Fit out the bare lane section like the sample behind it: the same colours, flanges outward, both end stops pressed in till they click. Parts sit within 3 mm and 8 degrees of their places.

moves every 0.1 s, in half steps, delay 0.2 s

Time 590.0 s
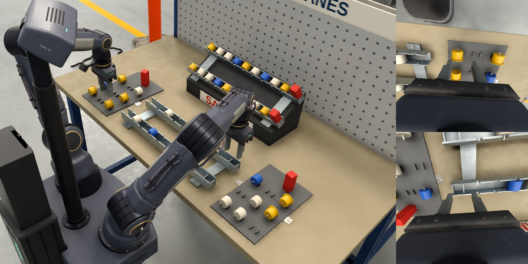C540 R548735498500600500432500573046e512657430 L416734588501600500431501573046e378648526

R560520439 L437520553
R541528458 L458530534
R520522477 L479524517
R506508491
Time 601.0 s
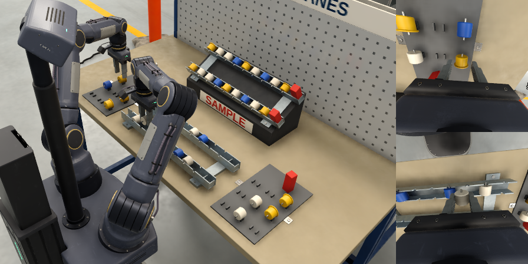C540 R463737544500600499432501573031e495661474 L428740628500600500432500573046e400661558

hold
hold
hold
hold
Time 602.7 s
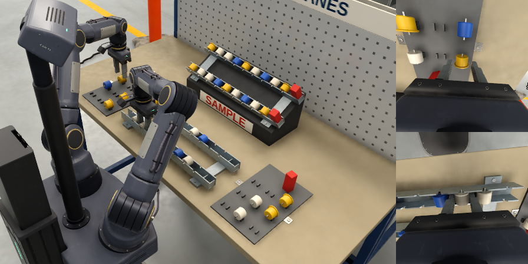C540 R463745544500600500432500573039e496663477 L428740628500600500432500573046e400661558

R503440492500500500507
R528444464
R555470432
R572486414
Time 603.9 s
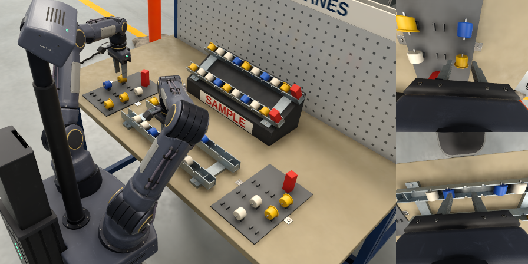C540 R494735507500600500432500573046e502651433 L428740628500600500432500573046e400661558

R574500415
R574500415
R574500415
R572498414
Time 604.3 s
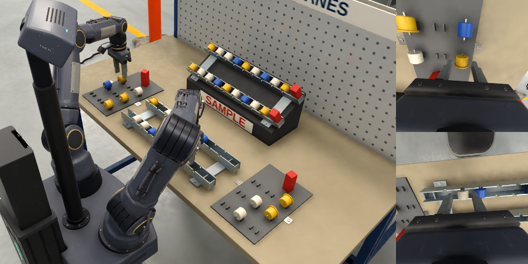C540 R509735490500600500432499573046e494649417 L428740628500600500432500573046e400661558

R572498414
R572498414
R574498415
R572498414
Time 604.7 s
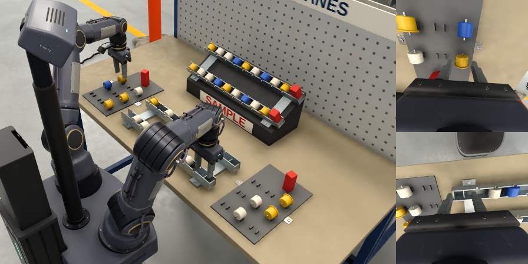C540 R524735472499600500432499573046e486648410 L428740628500600500432500573046e400661558

R570500414
R570504414
R570508420
R554520440
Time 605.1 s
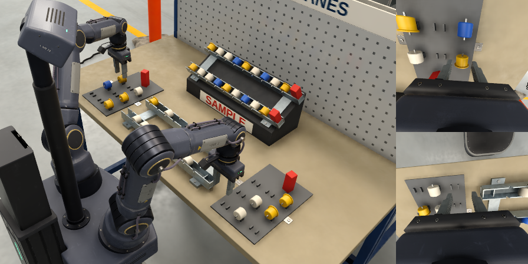C540 R539735454499600500432499573046e482648408 L428740628500600500432500573046e400661558

R535530459
R516524478
R503508492
hold
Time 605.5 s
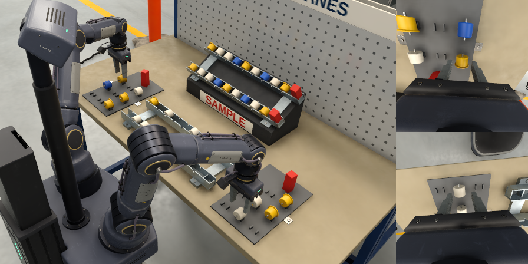C540 R547740445499600500432499573046e486648410 L428740628500600500432500573046e400661558

hold
hold
hold
R498500500
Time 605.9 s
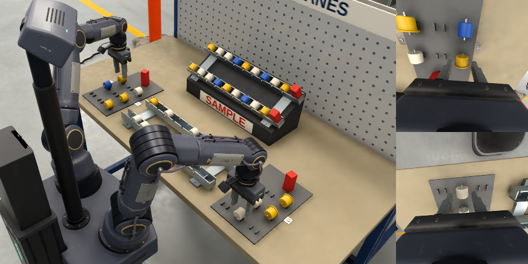C540 R547740445500600500432500573046e486648410 L428740628500600500432500573046e400661558

R498500502
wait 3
R499514496 L500512500500502500500
R499528496500502500500 L500528500
R499538496 L500538498500502500500
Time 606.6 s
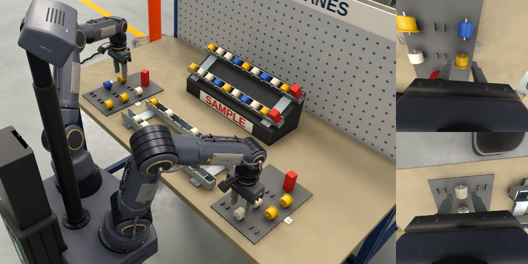C540 R547741445500600500432500573046e486648410 L428741628500600500432500573046e400662558

R498534498500502500460 L498534498502502500460
R498522498500500500460 L498520500502500500460
R498508498500500498460 L498506500500500500460
L498498498500500498461
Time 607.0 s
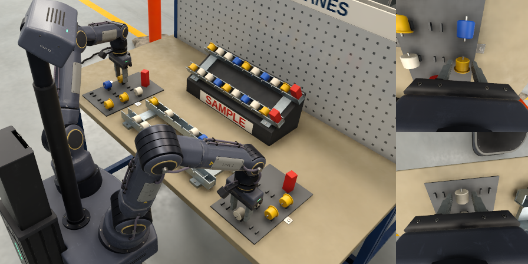C540 R547747445500600500433500574046e489649411 L428747628500600500433500574046e401663560

L498498498
R500498498500500500465
R500494500 L500494500
R500468500 L500474498
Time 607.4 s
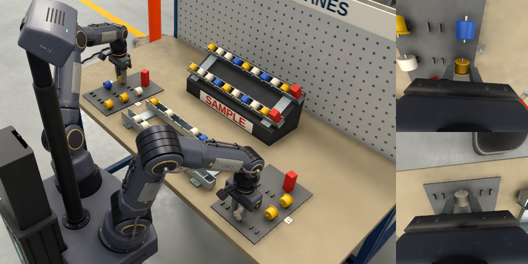C540 R547748445501600500433501574031e489649411 L428748628500600500433500574031e400663560

R495440503 L501452496500504500500
R476428524502500500500 L503434484500520500500
R454438549 L507432469500542500500
R441462567 L514446448500570500500
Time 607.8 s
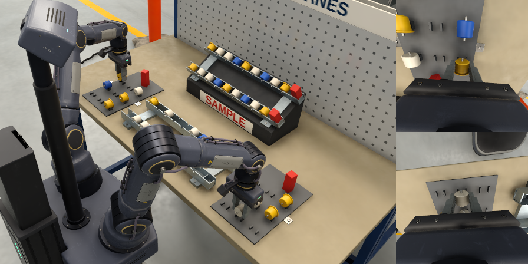C540 R545738447500600500433500574031e484648409 L428740627500600500437500578031e399661557

R431482578 L522466429500594500500
R428496580 L521486418500604502500
R428498582 L522494414500610502500
R428500580 L522498414500608500500
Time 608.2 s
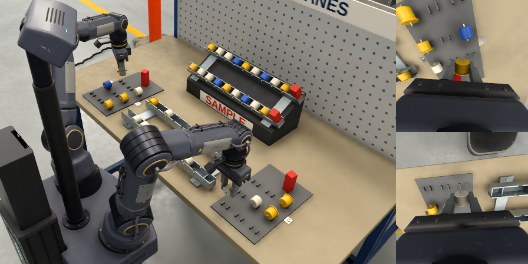C540 R534733461500600500433500574031e482648408 L431732616501600500483500599031e393655548

R428500582 L524498415500608500500
R426498583 L524498415500608500500
R428498582 L524498415498608500500
R428498584500498500500 L524498413498608500500
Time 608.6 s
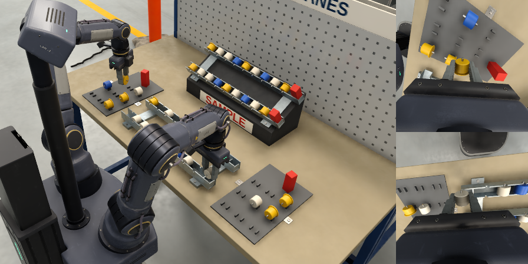C540 R520733478500600500433501574031e489648412 L436732599500600501557499582031e387651540

R428500584 L524498413500608500500
R426500583e550510567 L524498415500608500500
R426500583 L522500414500610500500
R428502584 L522504414498610500500
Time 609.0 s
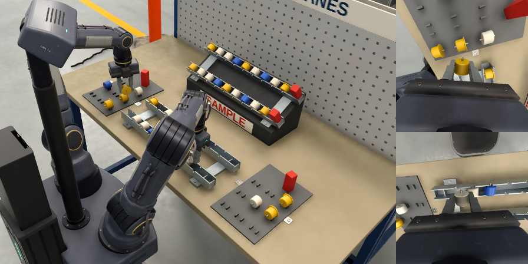C540 R503733498501600499432501574031e499650424 L441732580500600501600500510031e383649533

R433506578 L521510422498606500500
R446518560 L515518444500590500500
R465528539 L507524467500568500500
R483522518 L503518482500542500500
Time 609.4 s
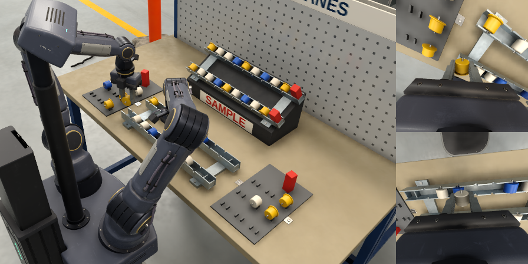C540 R491734512501600499432501574031e504653441 L445733566500600500584500446031e381648530

hold
R498498498502498500500
hold
hold
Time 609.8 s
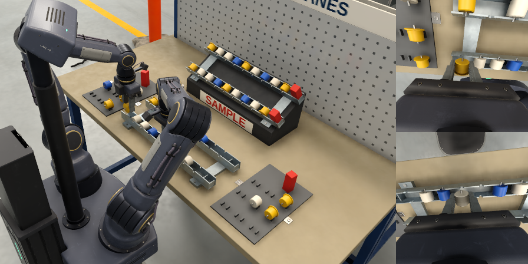C540 R488738516501600500432501574031e505654444 L446737563500600500568500427031e381648530

hold
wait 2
R501498496
hold
hold
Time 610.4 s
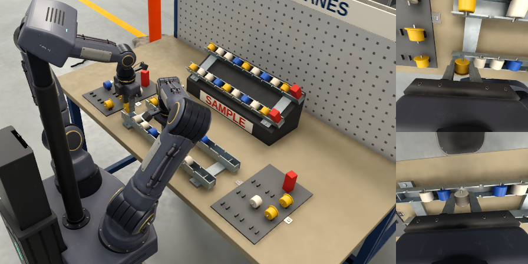C540 R488738516500600500432500573031e505654444 L446737563500600500568500427031e381648530

hold
R498514500 L500514498
R498526500 L498528498
R496536499 L498538498
R496532499500500500514 L498536498500500500514
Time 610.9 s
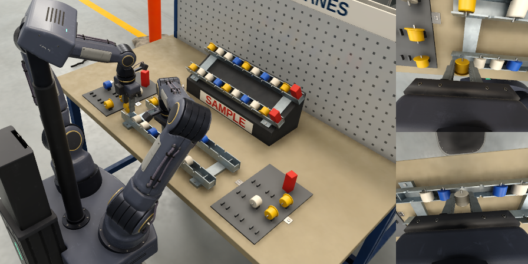C540 R488740516500600500432500573031e505654445 L446740563500600500568500427031e382648531

R498522500500500500508 L498524498500500500508
hold
R498500498
hold
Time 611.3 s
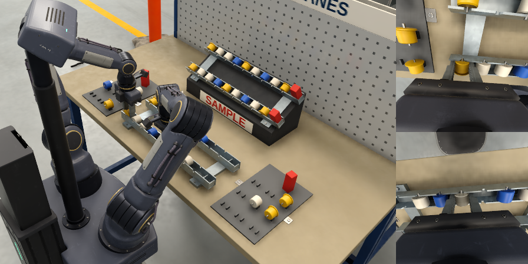C540 R488745516500600500432500573031e506655447 L446745563500600500568500427045e383649533

L500500498
R500494498 L500496498
R500468498 L500480498
R505442495 L498462500500498500500
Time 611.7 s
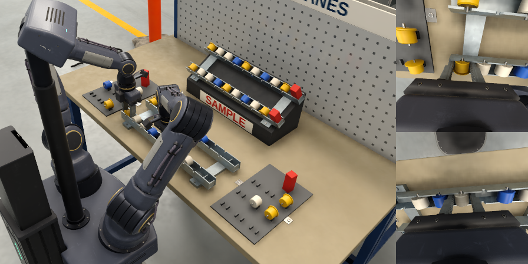C540 R488745516500600500432500573039e506655447 L446745563500600500568500427039e383649533

R531444473 L490452513500486500500
R563466447500500500507 L481456529500468500507
R582488432 L472472546500438500500
R588494429 L464486559500410500500
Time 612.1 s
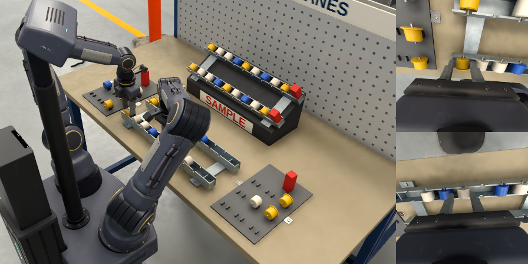C540 R494735511500600500432500573039e504652438 L444737565500600500575500434039e381648530

R584498432 L459494564500396500500
R586498431 L457496568500388500500
R586500431 L457498568500388500500
R584500432 L459498564502390500500
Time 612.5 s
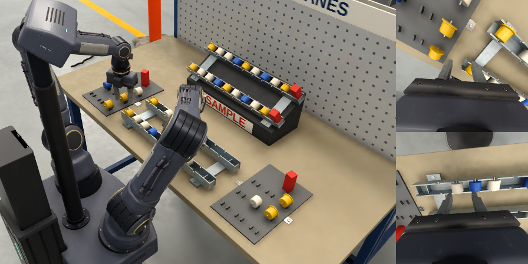C540 R509735499500600500432500573046e500651424 L437735577500600500599500489046e381648531

R584500432 L459498564502390500500
R584498432 L457500564500390500500
R586498433 L457500566500388500500
R588498433 L457500568500386502500
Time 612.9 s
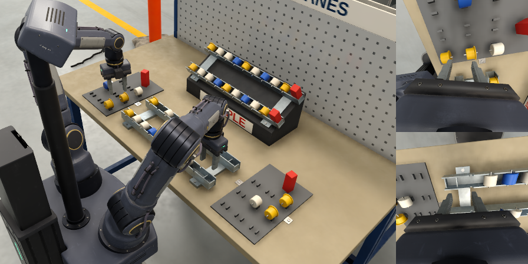C540 R529735483500600500432500573046e497650417 L428735592501600500571500570046e383649534

R584500432 L459500564500390500500
R584500430 L460502562502390500500
R586502431 L460504562502388500500
R583508434e527514494 L465510557500390500500
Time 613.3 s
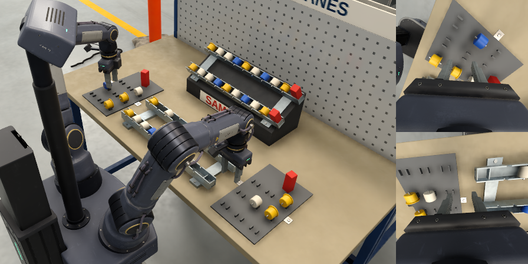C540 R547735469500600500432500573046e497650415 L420735606500600500499500600046e386651540

R562522451 L475520541500408500500
R540530466 L485524520500428500500
R519522485 L493516507502458500500
hold
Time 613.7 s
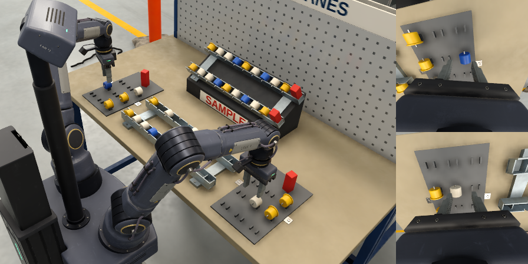C540 R560738459500600500432500573046e502653414 L415738615500600500441500581046e389654546

R498500498 L498500498500498500500
hold
hold
hold
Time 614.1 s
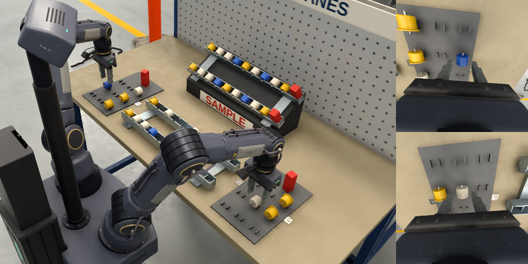C540 R561740458500600500432500573046e502653414 L414740616500600500432500573046e390654546

R498498500
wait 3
R498514500 L500514500500502500500
R498530500500502500500 L498530500
R498538498 L498540500500502500500
R500534498 L498536498
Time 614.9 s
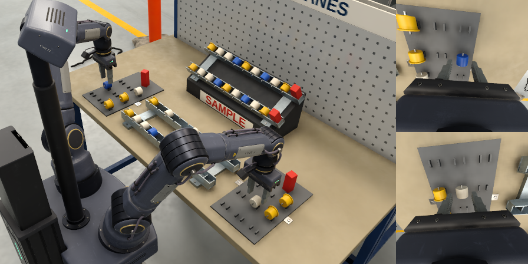C540 R561742458500600500432500573046e503654414 L415742616500600500432500574046e390655547

R498522498 L500522498
L500506498
hold
R498498500502500500460 L498498498500500500460
